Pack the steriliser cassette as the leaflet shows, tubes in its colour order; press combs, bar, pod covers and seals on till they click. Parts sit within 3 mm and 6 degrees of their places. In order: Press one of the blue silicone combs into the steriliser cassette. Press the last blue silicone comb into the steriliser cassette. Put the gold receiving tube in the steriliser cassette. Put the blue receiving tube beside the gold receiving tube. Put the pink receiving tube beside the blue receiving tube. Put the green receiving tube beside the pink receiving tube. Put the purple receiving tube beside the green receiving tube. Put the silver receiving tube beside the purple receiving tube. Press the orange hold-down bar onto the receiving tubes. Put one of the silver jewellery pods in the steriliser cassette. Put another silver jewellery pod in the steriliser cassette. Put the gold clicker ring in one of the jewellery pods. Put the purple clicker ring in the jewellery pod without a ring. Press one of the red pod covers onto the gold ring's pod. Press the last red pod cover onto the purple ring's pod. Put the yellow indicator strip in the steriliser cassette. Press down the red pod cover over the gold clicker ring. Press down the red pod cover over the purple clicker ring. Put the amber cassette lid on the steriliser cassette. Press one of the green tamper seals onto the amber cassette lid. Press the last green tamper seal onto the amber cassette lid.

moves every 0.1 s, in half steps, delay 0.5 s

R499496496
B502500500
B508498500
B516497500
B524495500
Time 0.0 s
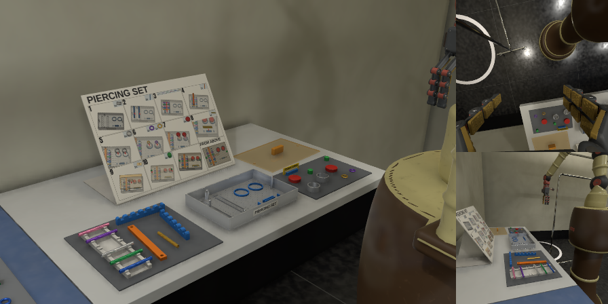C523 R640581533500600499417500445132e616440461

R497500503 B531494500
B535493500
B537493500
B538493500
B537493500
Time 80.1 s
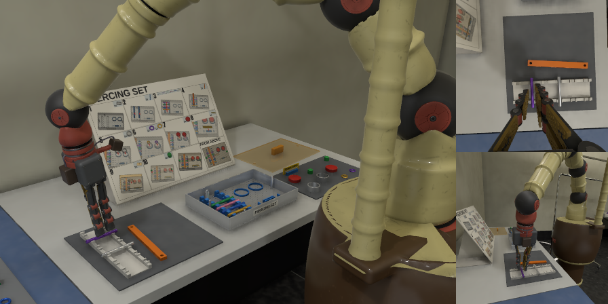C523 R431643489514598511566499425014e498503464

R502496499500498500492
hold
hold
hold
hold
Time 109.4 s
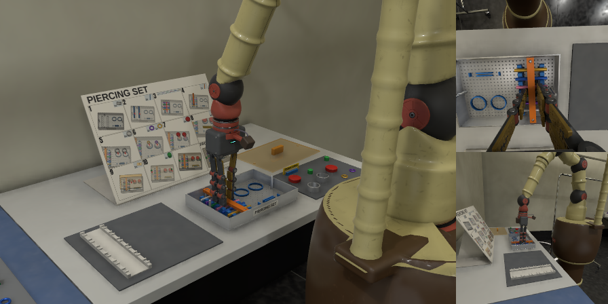C523 R501642527501600500426500433022e540483489

R509472501501504502500
R519464506501512502530
R535462516500524500500
R550470524500534500500
R564482530500544500500
R574492535499552498500
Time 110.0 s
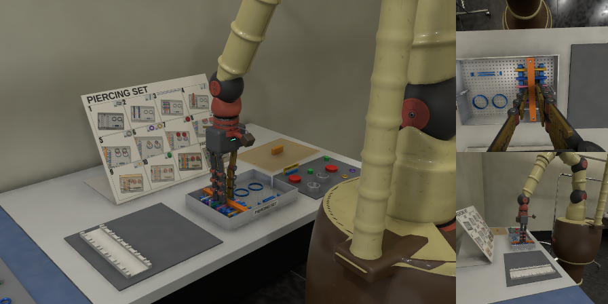C523 R502639527500600500425500434022e542481488

R579496535499554498500
R579498535500554500500
R579498535500554500500
R579498535501554497500
R577498536501554497500
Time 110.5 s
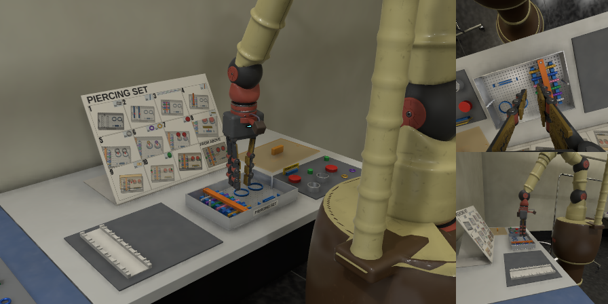C523 R518633535500600500405500468035e551477488

R577498536501554497500
R579498535499556498500
R578498533500554500500
R574500533502550499500
R569502530501548497500
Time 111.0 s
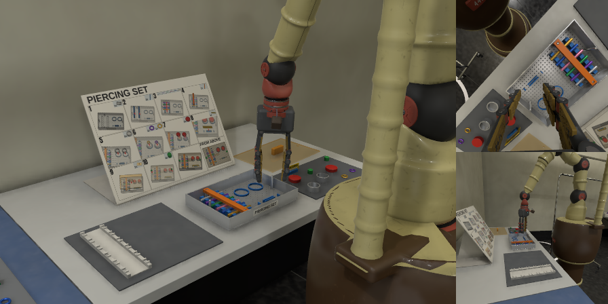C523 R538633544500600500402500518052e562476493

R559506527501542497500
R547510522501534497500
R535510516501526497500
R524510509501516497500
R514508504502508499500
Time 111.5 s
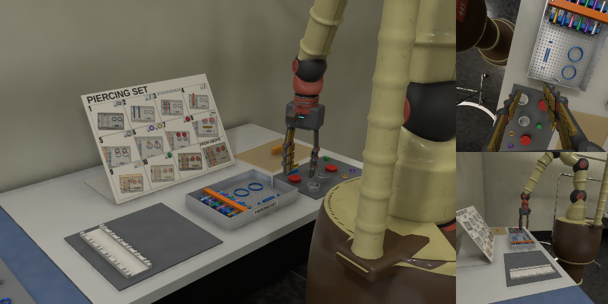C523 R557634553499600500421500561052e571477498

R504506501
hold
hold
hold
hold
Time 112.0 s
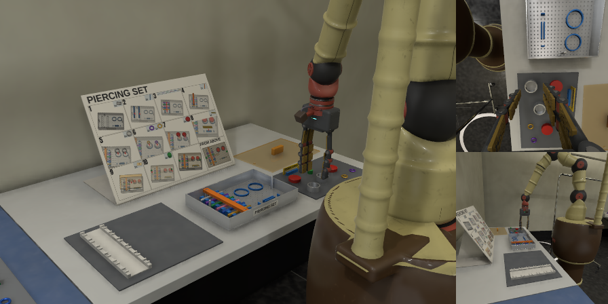C523 R564637557500600501433499574052e575479502

hold
R499498496
hold
R499496496
hold
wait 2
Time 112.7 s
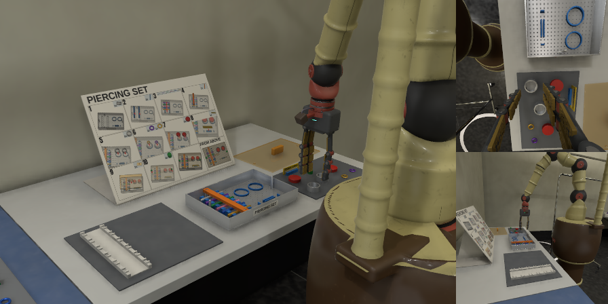C523 R564638557500600501433500574052e574479503

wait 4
R501504496
R500512494
R498520494
R498524494500500500500
R500524494
R501518496
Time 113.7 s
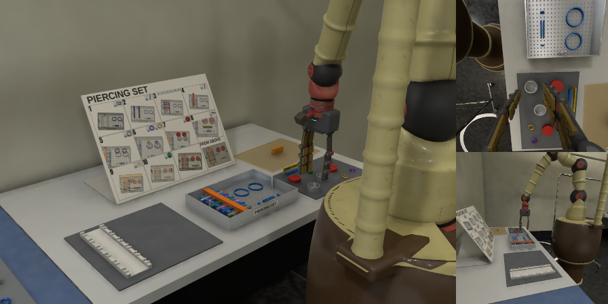C523 R564638556500600501433500574052e574479503

R499510498500500500500
R499506498
hold
R501500497
R501498497500500500478
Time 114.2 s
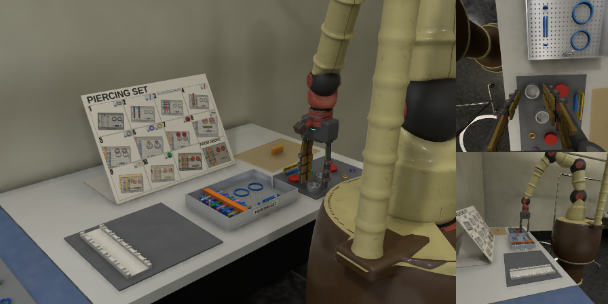C523 R564645555500600500433500574052e573483506

hold
hold
hold
hold
hold
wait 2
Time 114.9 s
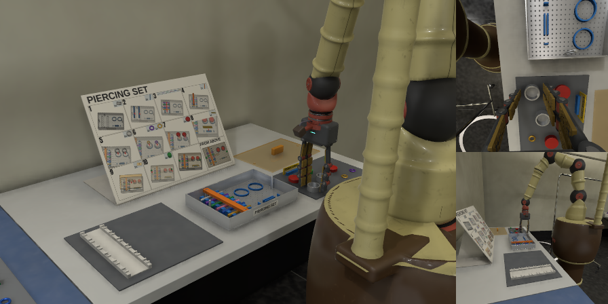C523 R564646555500600500433500574052e573484507

hold
hold
R501496497500500500494
hold
hold
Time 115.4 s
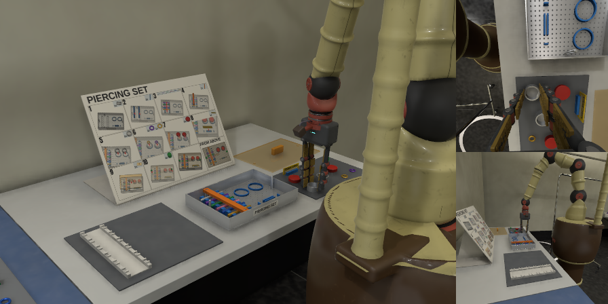C523 R564646555500600500433500574034e573484507

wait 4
R499490498
R499482498
R499464498
R495450497
R478442497
R460448492
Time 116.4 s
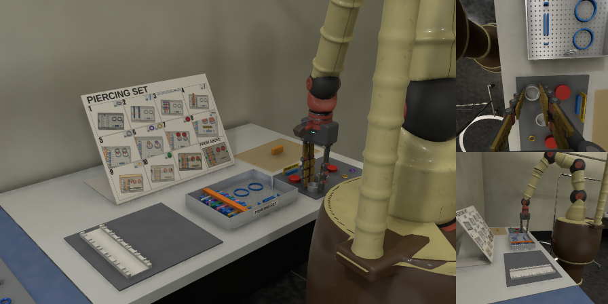C523 R564645555500600500433500574034e573484507

R440464490
R423480489
R412492489
R409496485
R408498484
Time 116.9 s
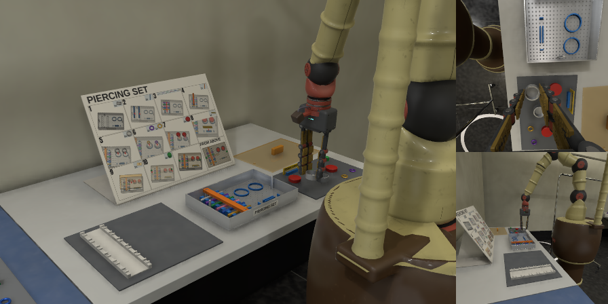C523 R558633555501600500433500574034e572477499

R409498485
R414502488
R423506489
R434510490
R444512491
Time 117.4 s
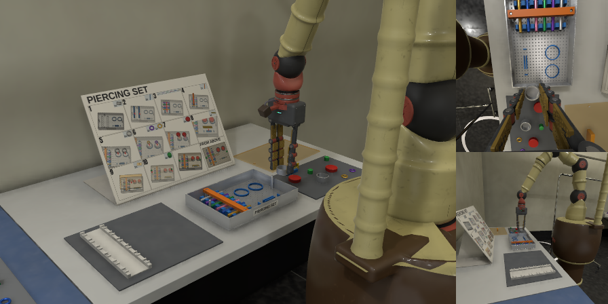C523 R536632552502600500433501574034e561477497

R462514493
R478512497
R491510497
R499506498
hold
